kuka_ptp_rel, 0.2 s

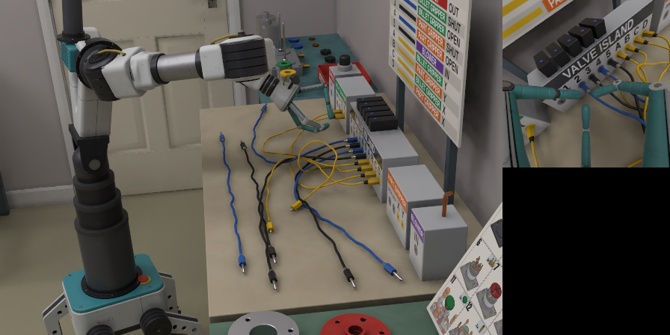R joints 116 50 -116 119 -140 94 77, 636 -338 88, 65 -54 -54, -71 -16 -69, 25, tips 0 -18 166, 17 9 168, -18 9 168. Torso joints 253. Base. Camera -250 -1906 877, 33 83 -45, 91 -40 -6

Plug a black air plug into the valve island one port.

PTP_REL {A1 -0.02, A2 0.04, A3 0.05, A4 0.03, A5 -0.01, A6 0.03, A7 -0.02}
GRIP(27.3)
SET_thumb({thumb_x 0.0, thumb_y -1.4, thumb_z 1.3})
